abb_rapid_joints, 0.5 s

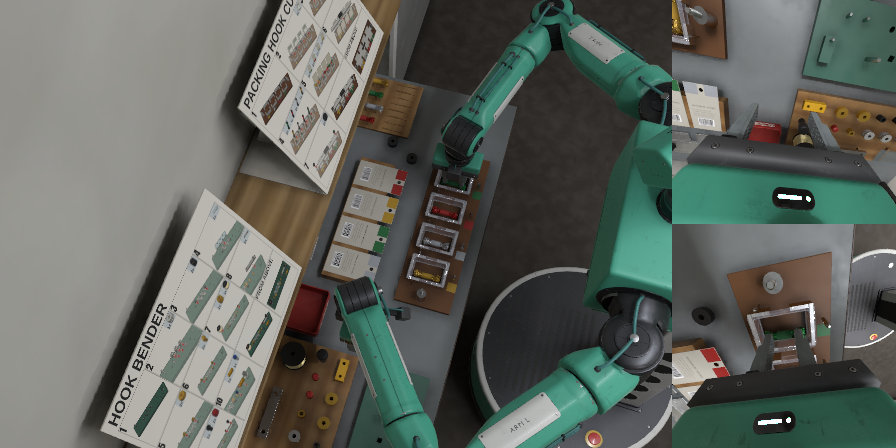R joints 63 46 -82 119 68 -89 -18, 465 -175 33, 0 0 -100, -100 -1 0, 30. L joints 84 54 -91 107 -95 85 -127, 561 281 118, 0 0 -100, -1 100 0, 74. Torso joints 598. Base. Camera 387 742 1755, 17 -38 -91, -95 -31 -4
T_ROB_R: MoveAbsJ [62.9,45.7,-81.8,119.5,67.9,-89.3,-18.2], vmax, fine, tool0;
T_ROB_R: g_MoveTo 30.4;
T_ROB_L: MoveAbsJ [83.8,54.3,-90.6,106.8,-95.1,85.4,-126.6], vmax, fine, tool0;
T_ROB_L: g_MoveTo 73.9;
Set_torso [597.8];
Set_base [0.0,0.0,0.0];

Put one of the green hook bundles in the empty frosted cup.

T_ROB_R: MoveAbsJ [63.6,45.5,-82.4,119.6,68.3,-89.1,-17.7], vmax, fine, tool0;
T_ROB_L: MoveAbsJ [83.8,54.3,-90.6,106.8,-95.2,85.3,-126.6], vmax, fine, tool0;
